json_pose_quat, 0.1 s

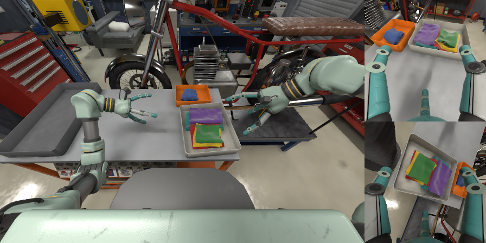R 424 -244 1119, 15 54 -83, 99 -6 14, 142, tips 0 -82 147, 71 41 146, -71 41 146. L 506 164 1050, 27 -82 -51, -73 -52 44, 142, tips 0 82 147, 71 -41 147, -71 -41 147. Base. Head 0 52. Camera 100 -1 1488, 61 0 -79, 0 -100 0
{"right": {"position": [0.424, -0.244, 1.119], "rotation": [0.147, -0.683, -0.670, -0.252], "gripper": 0.142, "thumb": [0.000, -0.082, 0.147], "index": [0.071, 0.041, 0.146], "middle": [-0.071, 0.041, 0.146]}, "left": {"position": [0.506, 0.164, 1.050], "rotation": [0.388, 0.814, -0.302, 0.311], "gripper": 0.142, "thumb": [0.000, 0.082, 0.147], "index": [0.071, -0.041, 0.147], "middle": [-0.071, -0.041, 0.147]}, "base": [0.000, 0.000, 0.000], "head": [0.000, 0.907]}

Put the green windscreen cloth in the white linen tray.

{"right": {"position": [0.410, -0.249, 1.132], "rotation": [0.128, -0.651, -0.696, -0.274], "thumb": [0.000, -0.081, 0.147]}, "left": {"position": [0.488, 0.183, 1.067], "rotation": [0.372, 0.796, -0.323, 0.351], "thumb": [0.000, 0.083, 0.147], "index": [0.070, -0.041, 0.147]}, "head": [-0.001, 0.907]}
